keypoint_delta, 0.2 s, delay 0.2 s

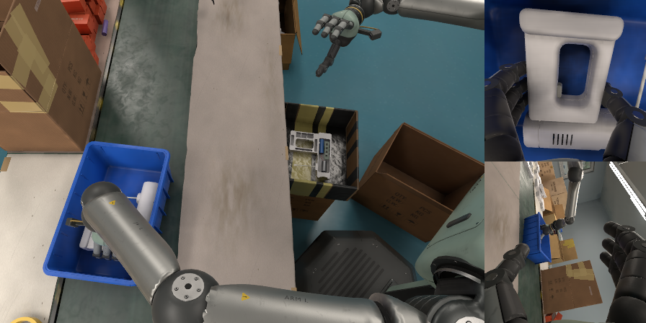R 207 634 590, -58 -6 -82, -9 -99 14, 100, tips 0 -59 145, 23 58 147, 0 58 147, -23 57 147. L -334 903 196, -21 98 3, 12 0 99, 87, tips 0 54 145, 23 -51 147, 0 -51 147, -23 -51 147. Camera 1686, 1 91 42, 100 -1 0

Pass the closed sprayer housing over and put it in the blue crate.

R500500500501504499500495500t500500500i500500500m500500500r500500500 L500501500497501486501501516t500471497i500517499m500517499r500517499
